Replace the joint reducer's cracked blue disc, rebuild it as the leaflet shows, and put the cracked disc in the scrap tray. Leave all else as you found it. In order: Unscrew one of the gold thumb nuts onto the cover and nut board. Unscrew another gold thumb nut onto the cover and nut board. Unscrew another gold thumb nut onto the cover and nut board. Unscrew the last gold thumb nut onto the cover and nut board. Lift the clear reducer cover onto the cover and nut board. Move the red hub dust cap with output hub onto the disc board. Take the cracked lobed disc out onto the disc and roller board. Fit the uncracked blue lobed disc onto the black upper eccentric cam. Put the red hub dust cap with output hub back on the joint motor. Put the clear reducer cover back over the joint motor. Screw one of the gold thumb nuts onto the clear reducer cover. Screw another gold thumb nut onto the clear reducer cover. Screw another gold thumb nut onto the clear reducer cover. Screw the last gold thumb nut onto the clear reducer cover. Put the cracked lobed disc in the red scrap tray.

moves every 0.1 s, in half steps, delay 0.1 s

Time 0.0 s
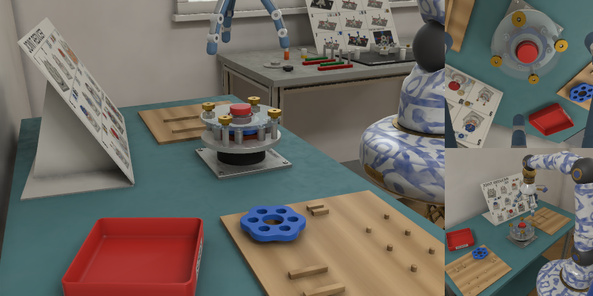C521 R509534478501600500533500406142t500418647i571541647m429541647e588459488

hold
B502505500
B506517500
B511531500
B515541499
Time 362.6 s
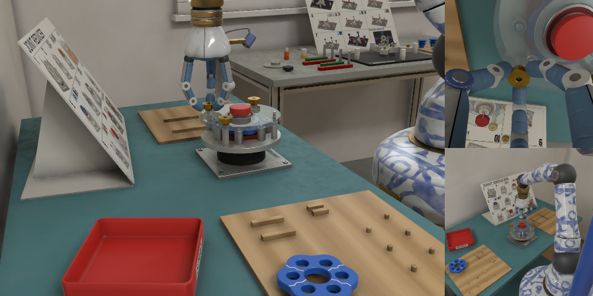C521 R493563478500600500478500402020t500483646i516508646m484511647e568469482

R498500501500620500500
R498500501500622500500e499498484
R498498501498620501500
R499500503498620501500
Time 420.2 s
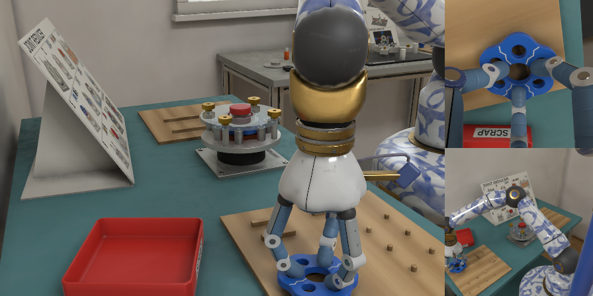C521 R525582366500600500449500414029t500479644i520512645m480511645e545493440

R500478500
R500478500
R500486500
R500494500
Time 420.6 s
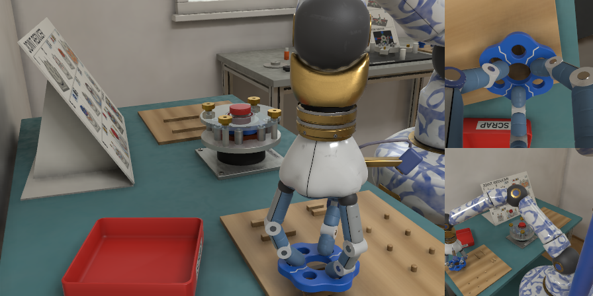C521 R525578366500600500449500414029t500479644i520511645m480511645e546491441

hold
hold
R484490505
R466482509
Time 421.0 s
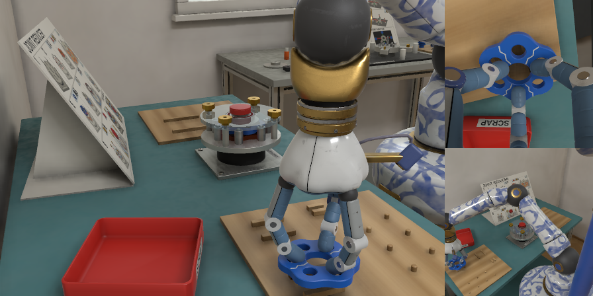C521 R525577366500600500449500414029t500479644i520511645m480511645e546491441

R437476520e485514514
R411476527e478524514
R395484532e474532507
R388492532t500518491i475486484m526486484e474540500
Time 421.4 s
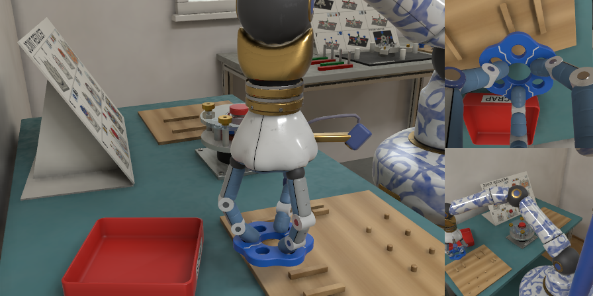C521 R510572371500600500449500414029t500479644i520511645m480511645e543493443

R386496533t500520490i472484481m529484481e474550492
R389500533t500523488i469482478m531482478
R398504530
R411506524
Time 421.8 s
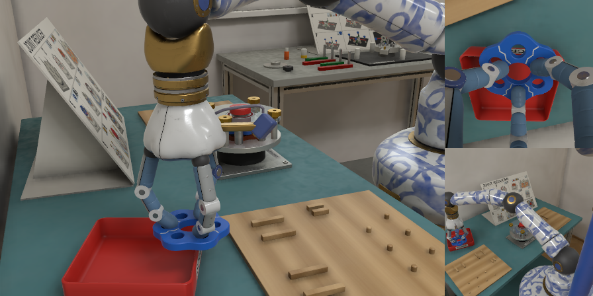C521 R486572378501600500449500414029t500479644i520511645m480511645e537504441

R438510517
R464514510
R483510503
Rt500521489i471484481m529484481
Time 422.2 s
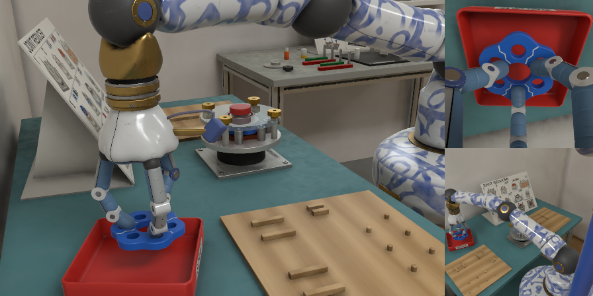C521 R474574381501600500449500414029t500479644i520511645m480511645e536515434

R499500498t500515493i478488487m522488487
hold
R500502500
R501520502
R501538502
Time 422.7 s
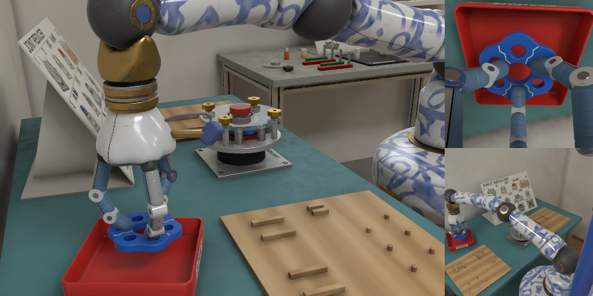C521 R474575381500600500449500414029t500479644i520511645m480511645e536516434

R501544502
R501542502
R500534500t500517492i476487486m524487486
R500524500t500515493i478488487m522488487
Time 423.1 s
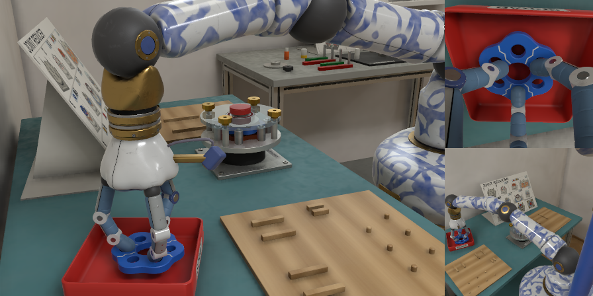C521 R474583381500600500449500414029t500479644i520511645m480511645e534518436

R502512499
Rt500516492i476487485m524487485
Rt500519491i473485483m527485483
Rt500521489i470483479m530483479
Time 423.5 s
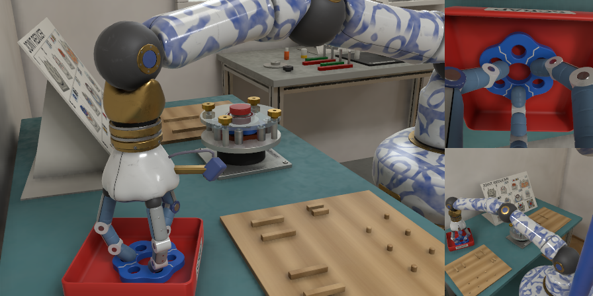C521 R474586381500600500449500414029t500479644i520511645m480511645e534518436

R500508500t500522488i469482478m531482478
R500506500t500516492i476486485m524486485
Rt500504499i491495496m509495496
R500504500t500495503i502501501m498502501
R500502500t500493503i504502502m496503502
R500500500t500492503i504503502
R500498500t500492502i504503501m497502501
R500492500t500495501i502501500
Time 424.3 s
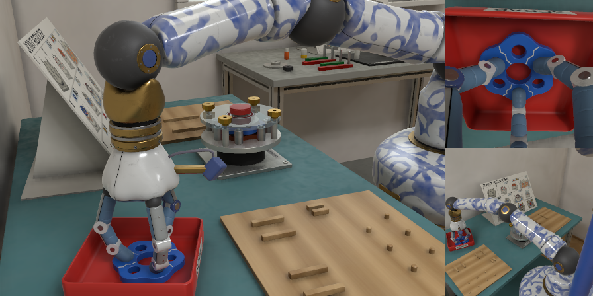C521 R474586381500600500449500414039t500473647i524514647m476514647e534518436

R500486500t500499501i500500499m500501500
R500488500t500501500m500500499
Ri499500500
Rt500502499
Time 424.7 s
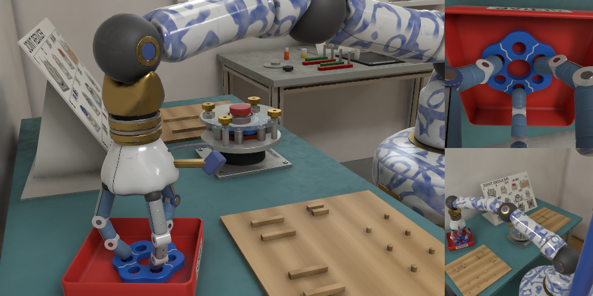C521 R474584381500600500449500414040t500471647i524514646m476514647e534517436

hold
R500496500t500498499i503501500m497501500
R500480500t500492500i508504500m493504501
R502458499t500486500i512507500m488507500
R504426502t500483500i515509500m485509500
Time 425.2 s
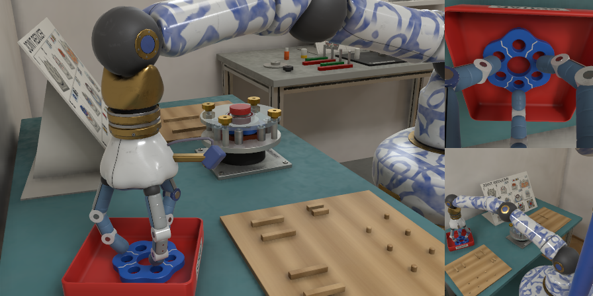C521 R474581381500600500449500414049t500467646i528516647m472516647e534517436

R511400507t500482500i516509500m484509500
R530390519t500483500i516509500m485509500e514436531
R549392531500500500500e517414562
R568400545e530400583
